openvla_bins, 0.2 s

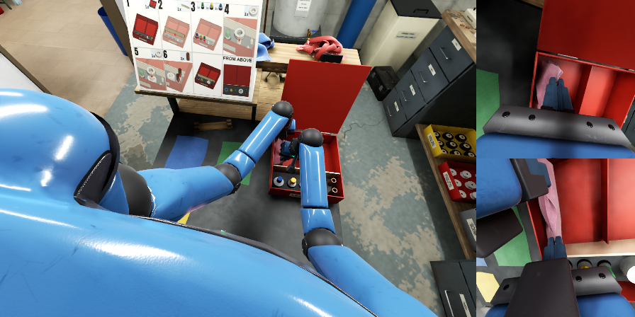R 198 -5 848, -17 25 95, 97 23 11, 3. L 209 -101 900, 24 29 93, 97 2 -25, 3. Base. Head 26 60. Camera 825, 0 -50 -87

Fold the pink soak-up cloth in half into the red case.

138 133 133 130 127 130 11 138 132 133 129 128 128 9 128 128 128 128 128
